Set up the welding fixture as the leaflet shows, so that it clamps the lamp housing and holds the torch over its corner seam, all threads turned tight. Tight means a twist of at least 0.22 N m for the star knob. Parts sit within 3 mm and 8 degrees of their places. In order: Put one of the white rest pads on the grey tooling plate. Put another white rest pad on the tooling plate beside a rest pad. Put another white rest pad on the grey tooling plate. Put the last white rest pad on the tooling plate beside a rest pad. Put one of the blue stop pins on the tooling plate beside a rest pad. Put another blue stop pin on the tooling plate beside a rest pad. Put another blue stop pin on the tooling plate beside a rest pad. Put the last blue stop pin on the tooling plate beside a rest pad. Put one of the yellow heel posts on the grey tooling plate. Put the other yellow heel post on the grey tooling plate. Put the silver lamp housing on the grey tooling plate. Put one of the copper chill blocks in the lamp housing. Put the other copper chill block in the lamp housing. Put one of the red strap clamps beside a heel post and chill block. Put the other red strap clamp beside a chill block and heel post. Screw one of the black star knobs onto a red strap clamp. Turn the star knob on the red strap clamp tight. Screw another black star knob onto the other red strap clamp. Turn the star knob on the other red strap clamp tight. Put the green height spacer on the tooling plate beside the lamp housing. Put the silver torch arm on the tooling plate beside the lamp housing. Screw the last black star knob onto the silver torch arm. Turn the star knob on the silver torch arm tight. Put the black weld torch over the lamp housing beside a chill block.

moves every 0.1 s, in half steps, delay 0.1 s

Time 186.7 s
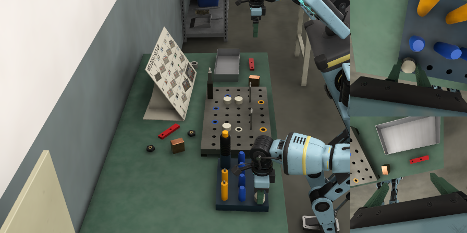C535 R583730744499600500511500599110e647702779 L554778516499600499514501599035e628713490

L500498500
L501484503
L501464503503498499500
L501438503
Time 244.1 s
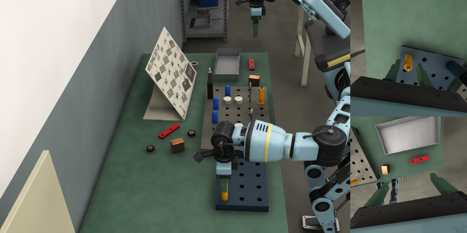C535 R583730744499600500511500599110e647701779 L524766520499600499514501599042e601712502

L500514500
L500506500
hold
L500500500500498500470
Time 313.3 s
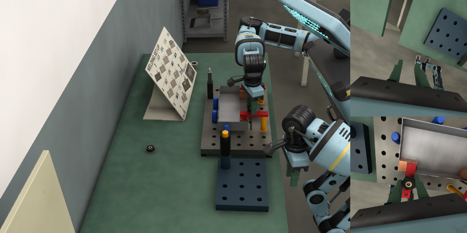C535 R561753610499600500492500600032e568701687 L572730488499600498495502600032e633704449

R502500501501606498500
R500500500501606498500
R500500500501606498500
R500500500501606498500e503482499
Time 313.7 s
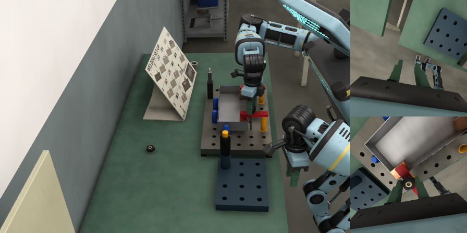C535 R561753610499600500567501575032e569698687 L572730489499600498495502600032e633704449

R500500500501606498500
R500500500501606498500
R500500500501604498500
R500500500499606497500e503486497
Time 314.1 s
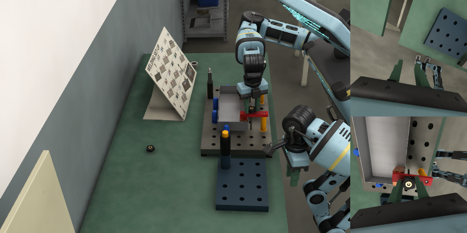C535 R561753610499600500600501505032e569695687 L572730488499600498495502600032e633704449

R500500500499608497500
R500500500499608497500
R498500499499606497500
R498500499499606497500e504482500
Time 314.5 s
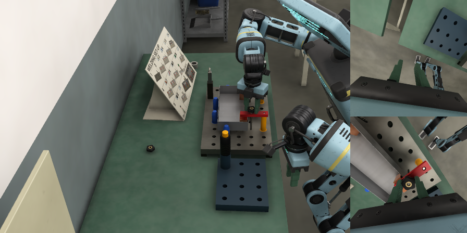C535 R561753610499600500572500431032e570692687 L572730488498600498495502600032e633704449

R498500499498606499500
R498500499498606499500
R498500499498606499500
R497500501498606499500e507478499
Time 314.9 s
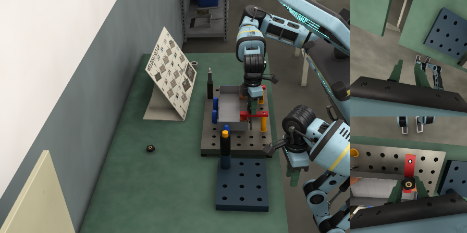C535 R561753610499600500500500400032e571689686 L572730488499600498495502600032e633704449

R497500501498606499500
R497500501500608500500
R497500501500608500500
R497500501500606500500
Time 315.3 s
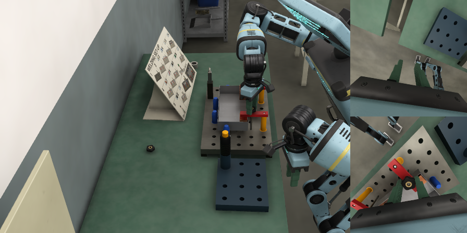C535 R561753610499600500427499432032e572684685 L572730488499600498495502600032e633704449

R497500501500598500511e507480499
R497500501499562502500
hold
hold
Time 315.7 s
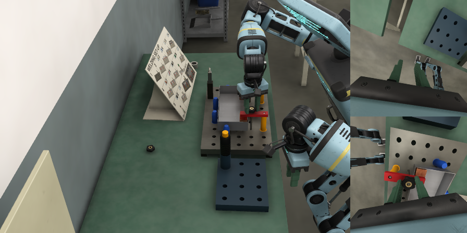C535 R561753610499600500404499472032e573682685 L572730488498600498495502600032e633704449

R497500501500500500500
hold
R499500502
hold
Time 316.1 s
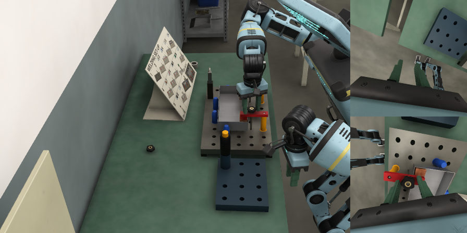C535 R561753610499600500404499473043e573682685 L572730488499600498495502600032e633704449

hold
hold
R500500500500454500500
R500500500500410500500
R500500500499396502500e496516505
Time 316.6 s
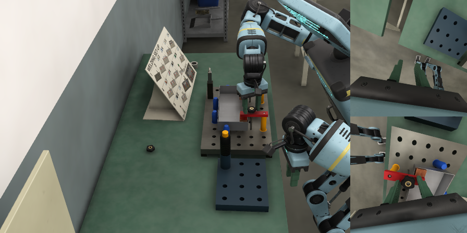C535 R561753610499600500413499450043e572684685 L572730488499600498495502600032e633704449

R500500500499396502500
R500500500500396500500
R500502500500394500500
R500500500500394500500e497514503
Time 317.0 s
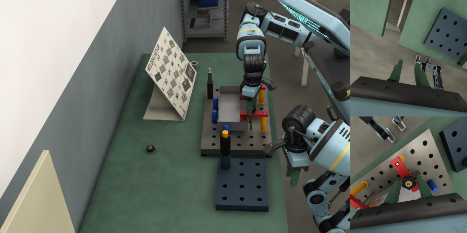C535 R561753610499600499475499403043e571688687 L572730488499600498495502600032e633704449

R501500498500394500500
R501498498499394502500
R500500500499394502500e497516503
R499502502500394500500
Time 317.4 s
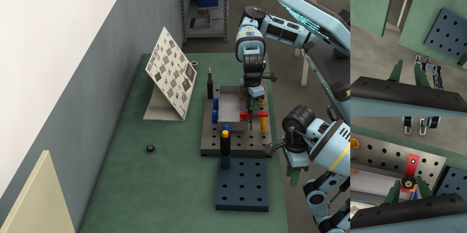C535 R561753610500600499553499415043e570692687 L572730488498600498495502600032e633704449

R500500500500394500500e497510501
R500500500500394500500
R502500501500394500500
R502502501500394500500
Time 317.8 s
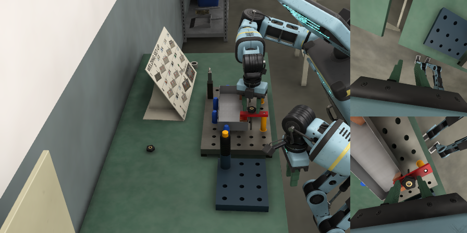C535 R561753610500600499598500480043e569695687 L572730488499600498495502600032e633704449

R500500500499394502500e497510501
R500500500500396500500
R500500500500396500500
R500500500500392500500e498508499
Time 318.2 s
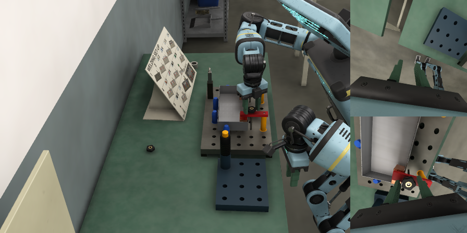C535 R561753610500600500583500556043e569698687 L572730488499600498495502600032e633704449

R500500500500394500500
R500500500500396500500
R500502500500396500500
R500500500500394500500e498508499
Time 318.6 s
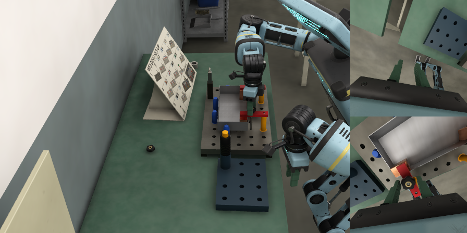C535 R561753610500600500516500599043e568701687 L572730488499600498495502600032e633704449

R500500500500394500500
R500500500499394502500
R500500500500394500500e499508502
R500500500500394500500
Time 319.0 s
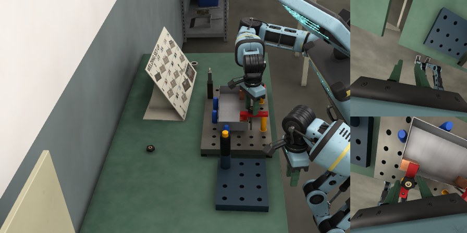C535 R561753610499600500440500580043e568703687 L572730488498600498495502600032e633704449

R498500499500400500500
R500500500500438500500
R500500500
R500502500500498500500
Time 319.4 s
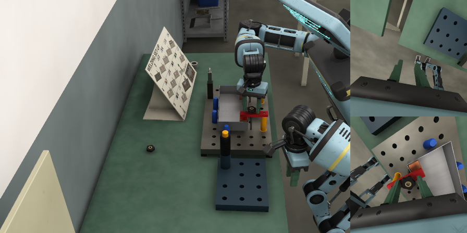C535 R561753610499600500406499534043e568704687 L572730488499600498495502600032e633704449

R500500500500500500478
hold
hold
hold
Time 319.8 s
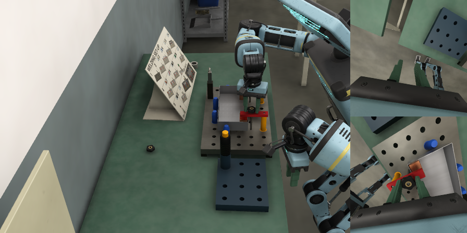C535 R561753610499600500406499534033e568704687 L572730488499600498495502600032e633704449

hold
hold
R500500500500546500500e501490498
R500500500500590500500
R500500500500604500500
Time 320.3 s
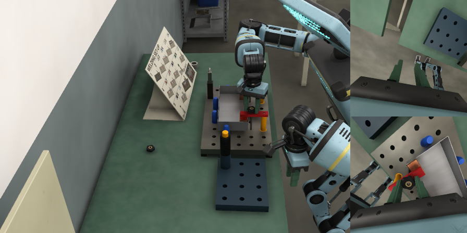C535 R561753610499600500422500563032e568703687 L572730488499600498495502600032e633704449

R500500500500604500500e502484496
R500500500500606500500
R500500500501606498500
R500500500501606498500
